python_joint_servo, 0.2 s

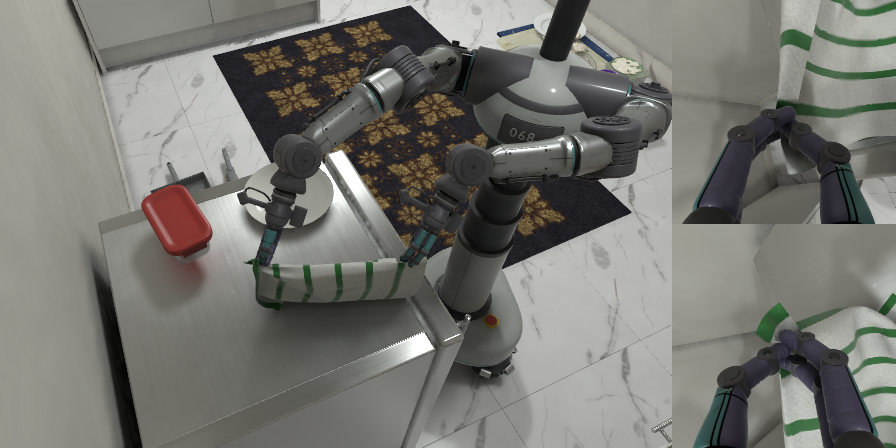R joints 122 8 -32 51 54 -36 116, 550 -352 190, 70 -8 -71, -70 -27 -66, 0, tips 0 -1 95, 8 2 97, -8 -3 95. L joints 111 -13 75 57 79 55 -89, 466 -137 191, 68 -28 -68, -74 -28 -62, 0, tips 0 2 96, 8 2 97, -8 -5 97. Torso joints 305. Camera 934 -80 860, -58 -22 -79, -36 93 0
right.servo_j([2.135, 0.144, -0.566, 0.896, 0.946, -0.636, 2.026])
right.gripper.move(0.000)
right.move_thumb(0.000, -0.001, 0.095)
right.move_index(0.008, 0.002, 0.097)
right.move_middle(-0.008, -0.003, 0.095)
left.servo_j([1.938, -0.235, 1.308, 0.995, 1.380, 0.957, -1.552])
left.gripper.move(0.000)
left.move_thumb(0.000, 0.002, 0.096)
left.move_index(0.008, 0.002, 0.097)
left.move_middle(-0.008, -0.005, 0.097)
torso.move(0.305)

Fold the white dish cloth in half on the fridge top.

right.servo_j([2.146, 0.143, -0.562, 0.916, 0.948, -0.628, 2.014])
right.move_thumb(0.000, 0.011, 0.087)
right.move_index(0.008, -0.009, 0.091)
right.move_middle(-0.008, -0.010, 0.091)
left.servo_j([1.939, -0.235, 1.308, 0.996, 1.380, 0.957, -1.551])
left.move_thumb(0.000, -0.004, 0.093)
left.move_index(0.008, 0.007, 0.093)
left.move_middle(-0.008, 0.001, 0.095)
